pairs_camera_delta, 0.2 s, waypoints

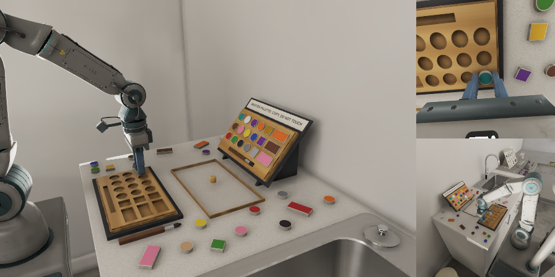R -204 87 941, 4 93 36, -42 -32 85, 27. Base. Camera 447, -4 -93 -36

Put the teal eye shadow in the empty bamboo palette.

position x=-1 y=+2 z=+1 grip=-3 | base forward=+0 left=+0 turn_left=+0.0
